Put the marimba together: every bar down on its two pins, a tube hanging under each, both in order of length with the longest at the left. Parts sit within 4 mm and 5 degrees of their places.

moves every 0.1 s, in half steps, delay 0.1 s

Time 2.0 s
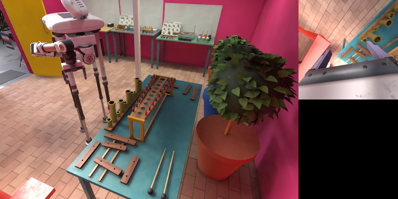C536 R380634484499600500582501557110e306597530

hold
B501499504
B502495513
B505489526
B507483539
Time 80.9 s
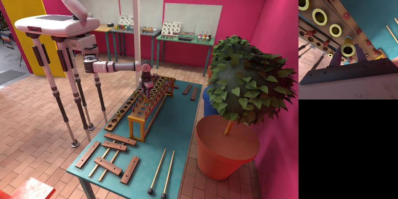C536 R496667488500600499557499418040e407612496

R500526500
R500534500
R500544500
R500552500
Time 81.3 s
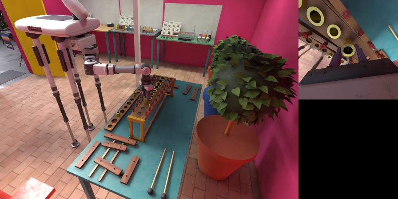C536 R496673488500600499557499418040e407614495

R500550500
R500540500
R500526500
R500514500
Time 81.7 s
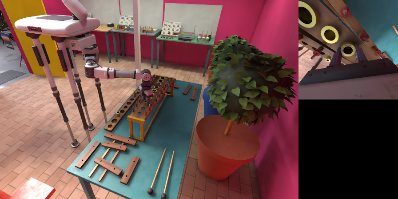C536 R496683488500600499557499418040e407619494

R500504500
hold
hold
R500500500
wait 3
R500500500500500500514
R500500500500500500509
hold
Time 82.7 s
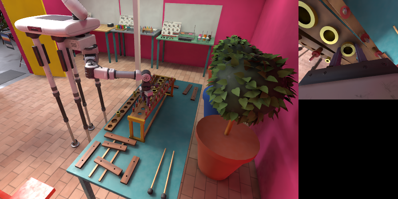C536 R496683488500600499557499418040e407620494

hold
hold
hold
R500496500
R500482500
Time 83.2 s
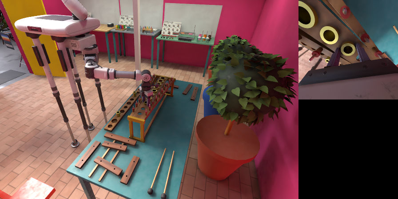C536 R496683488500600499557499418049e407620494

R499462502
R497442511
R491432527500500500506
R484430554
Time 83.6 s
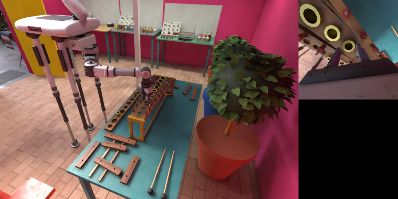C536 R496676489500600499557499418049e407616495

R474436580
R467450602
R463472616
R462496622
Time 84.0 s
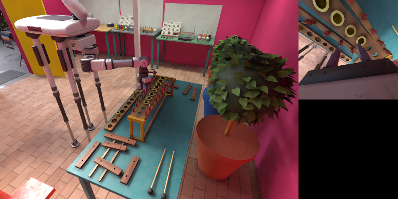C536 R491663504500600499557499418055e402608495

R463518624
R462538620500502500500
R463554616
R466566611
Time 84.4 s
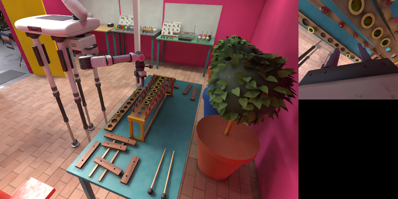C536 R483666529500600498556498417055e401605495

R468574606
R469580600
R469582600
R468584598
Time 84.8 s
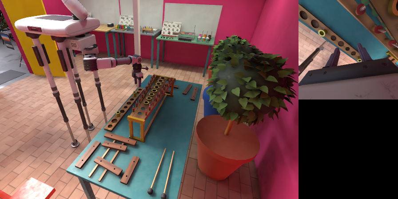C536 R477681551500600498556498417055e408609497

R470584595
R472584595e568550523
R472580588
R475570577
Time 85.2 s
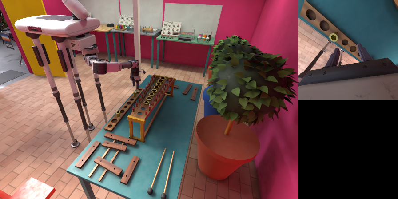C536 R470698571500600498556499417055e421617501

R482558557
R490548532
R497536511
hold
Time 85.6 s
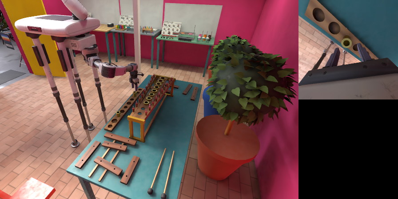C536 R467711583500600499556499417055e432625506

R500504500
hold
hold
R498512501
R496526501
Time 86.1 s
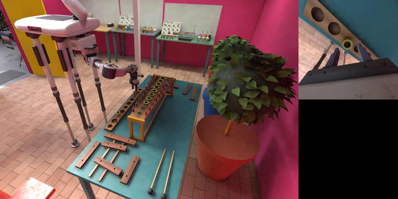C536 R466713584500600499556499417055e432627507

R497536503
R497540503
R498536501
R499528498
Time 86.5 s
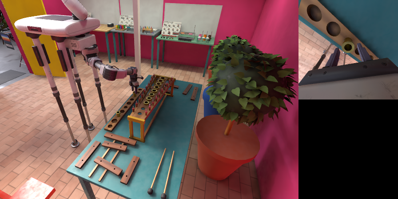C536 R466720584500600499556499417055e433630507

R500516500
hold
hold
R500498500500500500470
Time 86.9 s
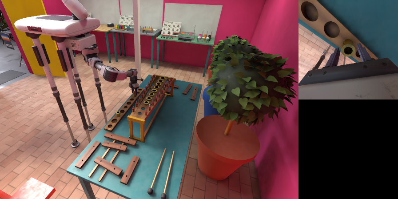C536 R466724584500600499556499417055e434633508

hold
hold
hold
hold
hold
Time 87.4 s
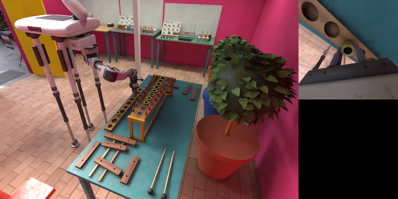C536 R466724584500600499556499417038e434633508

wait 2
R500482500
R499460498
R500438494
R503424489
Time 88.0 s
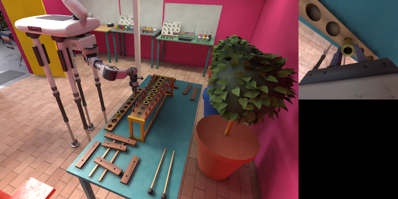C536 R466718584500600499556499417038e433630507

R509408471
R513396449
R515396432
R518402421e423452467
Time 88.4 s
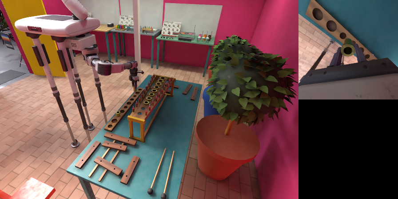C536 R468699576500600499556499417038e426618503

R520408412
R523414407
R524418404500500500500
R523422401
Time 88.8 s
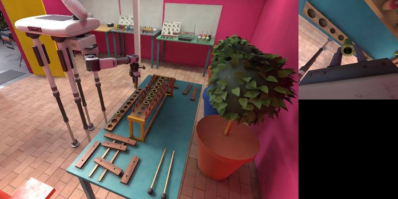C536 R472680558500600499556499417038e410609497

R522426399
R524428396
R525430394
R525434394
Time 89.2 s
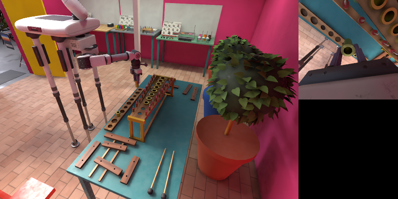C536 R476664537500600499556499417038e398604495

R526440389
R526446387
R527456385
R528468383
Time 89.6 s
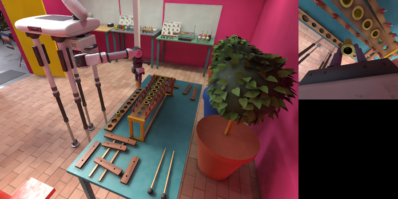C536 R482652514500600500556500417038e395602495

R529490384
R527510391
R526536398
R524554404
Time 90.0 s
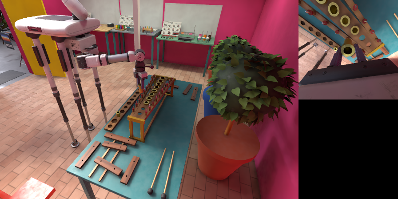C536 R487651491500600499556499417038e398604495

R520558420
R516550438
R511542464
R506538484
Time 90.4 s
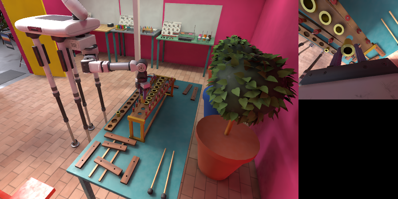C536 R491661475500600499556499417038e403610495

R503524497
hold
hold
hold
